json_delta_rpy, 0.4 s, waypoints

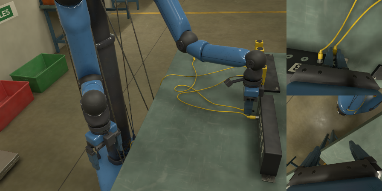R 338 -383 890, 0 0 -100, 0 100 0, 94. L 594 154 855, 0 0 -100, -41 91 0, 14. Base. Camera 885 -717 1530, -59 58 -55, 74 66 -10

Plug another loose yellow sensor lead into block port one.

{"right": {"position": {"x": -0.1, "y": -0.1, "z": -0.4}}, "left": {"position": {"x": 2.5, "y": 9.0, "z": -0.3}, "grip": 0.00}, "base": {"forward": 0.4, "left": -0.4, "turn_left": 0.0}}
